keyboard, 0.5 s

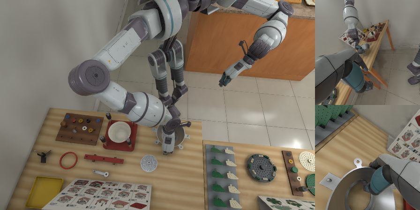R 103 1087 351, 5 96 28, -19 29 -94, 21, tips 21 38 153, 33 79 154, 9 79 154. L 435 887 674, -3 100 1, 79 2 61, 23, tips 21 -28 153, 22 -88 154, 9 -54 93. Base. Camera 1113, 3 87 50, 100 -3 0

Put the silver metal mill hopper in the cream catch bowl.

R> x16 thumb 0 8 1 index 0 -6 0 middle 0 -8 0
